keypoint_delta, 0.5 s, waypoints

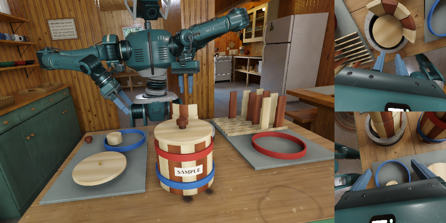R -175 201 699, 54 84 6, 11 0 -99, 110. L 69 166 765, 0 100 0, -91 0 42, 28. Base. Camera 372, -2 32 95, 100 8 0

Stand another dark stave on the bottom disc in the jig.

R500500500 L637502559521501520484501479 B500500500
